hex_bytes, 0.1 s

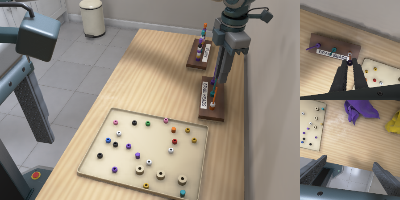R -161 286 171, 0 100 0, -18 0 -98, 128. L 219 494 645, 0 100 0, 21 0 -98, 15. Base. Camera 655, 0 68 74, 100 0 0

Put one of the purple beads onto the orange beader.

8008008008008008000007F77FC82B800800800FFD800800800
